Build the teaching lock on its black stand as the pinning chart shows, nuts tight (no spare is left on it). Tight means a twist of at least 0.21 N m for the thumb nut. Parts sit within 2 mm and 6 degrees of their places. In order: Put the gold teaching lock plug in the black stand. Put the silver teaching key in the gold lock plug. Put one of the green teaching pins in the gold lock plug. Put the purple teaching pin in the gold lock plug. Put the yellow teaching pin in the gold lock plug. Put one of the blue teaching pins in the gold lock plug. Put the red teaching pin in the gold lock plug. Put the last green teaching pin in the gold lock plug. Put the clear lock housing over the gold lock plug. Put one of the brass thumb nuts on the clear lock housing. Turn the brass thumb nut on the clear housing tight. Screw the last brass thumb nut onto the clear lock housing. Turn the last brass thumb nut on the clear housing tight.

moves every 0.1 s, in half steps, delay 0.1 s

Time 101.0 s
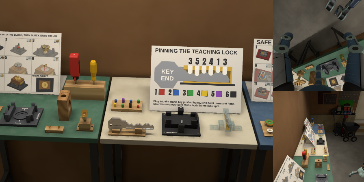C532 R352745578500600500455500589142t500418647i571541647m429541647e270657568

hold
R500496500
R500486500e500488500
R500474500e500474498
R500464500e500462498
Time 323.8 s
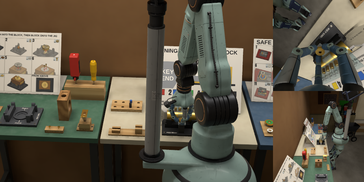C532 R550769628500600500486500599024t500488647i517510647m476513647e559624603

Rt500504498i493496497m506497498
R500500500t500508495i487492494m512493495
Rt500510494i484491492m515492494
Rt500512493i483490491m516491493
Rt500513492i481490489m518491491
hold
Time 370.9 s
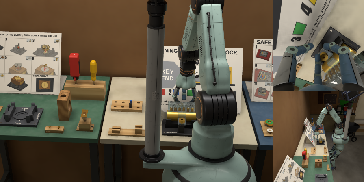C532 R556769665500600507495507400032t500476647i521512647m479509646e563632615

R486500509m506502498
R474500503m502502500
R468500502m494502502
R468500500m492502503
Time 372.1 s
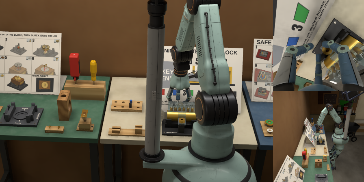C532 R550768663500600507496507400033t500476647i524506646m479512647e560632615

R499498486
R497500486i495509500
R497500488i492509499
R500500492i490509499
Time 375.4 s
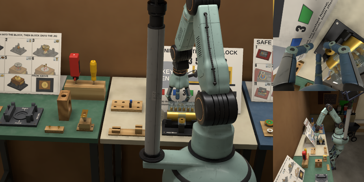C532 R549769665500600507495507400033t500476647i524510647m480512646e559632616

R505500488i498504500
R505500486
R503500484
R501500486i498507501
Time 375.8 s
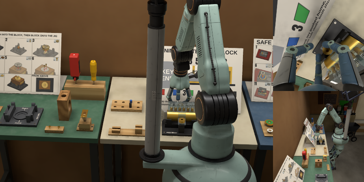C532 R550769664500600507496507400033t500476647i524506646m479512646e560632615

R499500486i496508500
R497500486i495508500
R497500488i493509500
R498500492i491508499
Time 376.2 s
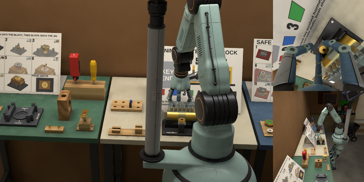C532 R550769661500600507495507400036t500476647i528508647m479512646e560631614

R508500494i489507499
R516500497i487507498
R522502501i489503498
R522502503i492502498
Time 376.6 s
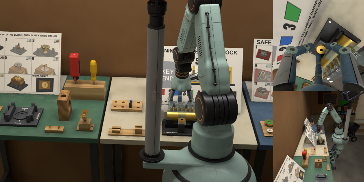C532 R551768660500600507495507400035t500476647i521517647m479512646e561630613

R514500503i500496499
R506500506i505494501
R505502510i506494501m505499499
R505502512i505497501m506498499
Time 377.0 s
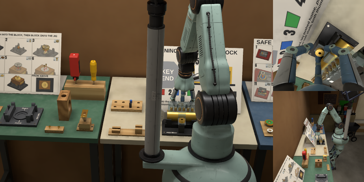C532 R554768660500600507495507400035t500476647i517516646m474514647e562631614

R505502514m508497498
R505502514m509496498
R509502512m510495498
R511502509m511495497
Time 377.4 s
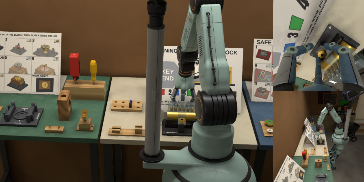C532 R555769663500600507495507400037t500476647i521513647m473515648e562631615

R510502507m512496497
R510500507m513498497
R507500510m512499497
R499500512m510501497
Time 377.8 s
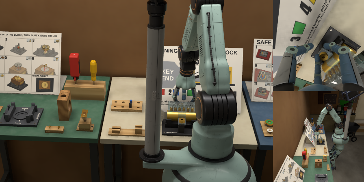C532 R556769665500600507495507400033t500476647i521513647m478509647e563632616

R486500509
R474500503m503502499
R468500502m495502502
R470500500m493502502
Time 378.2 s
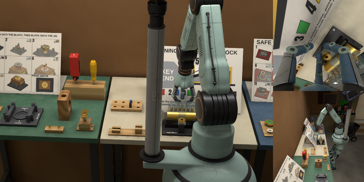C532 R554769667500600507495507400028t500476647i521513647m487511644e562633616

R480500493m492501502
R487500487
R495500486
R501500488
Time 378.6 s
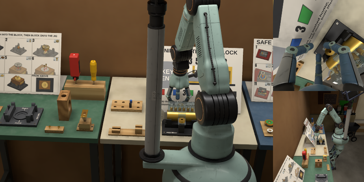C532 R549769665500600507495507400033t500476647i523510647m480512646e559633616

R505500488i497504500
R505500486
R503500484
R501500484i496509500
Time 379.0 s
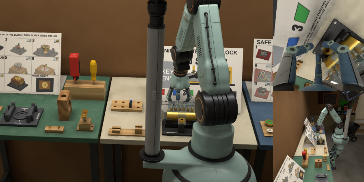C532 R549769664500600507496507400033t500476647i524506646m479512646e560632615

R499500486i495510500
R497500486i493511499
R497500488
R498500492i490507499
